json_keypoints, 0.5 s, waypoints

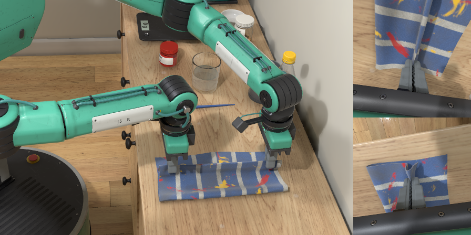R 656 64 839, 0 0 -100, -72 69 0, 2. L 823 229 839, 3 4 -100, -72 69 0, 2. Camera 1205 -696 1788, -44 62 -65, 79 62 5
{"right": {"points": [656.5, 64.4, 958.5, 664.3, 56.4, 838.5, 648.4, 71.7, 838.5]}, "left": {"points": [819.2, 224.9, 959.3, 815.1, 237.0, 839.5, 831.1, 221.7, 839.4]}}

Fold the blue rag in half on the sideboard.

{"right": {"points": [654.7, 63.5, 951.9, 662.8, 55.3, 832.0, 647.8, 69.6, 831.8]}, "left": {"points": [818.1, 224.7, 952.8, 815.9, 235.8, 832.9, 830.8, 221.6, 833.0]}}
